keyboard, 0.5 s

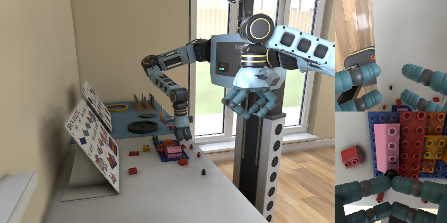R 64 446 1061, 7 100 -5, -23 7 97, 0, tips 19 -7 107, 19 8 106, -19 6 108, -19 -6 108. L 209 194 616, 0 100 -1, -97 0 -25, 22, tips 19 19 109, 19 -19 109, -19 -19 109, -19 19 109. Base. Camera 511, 0 27 96, 100 1 0

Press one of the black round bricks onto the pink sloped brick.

R> r4
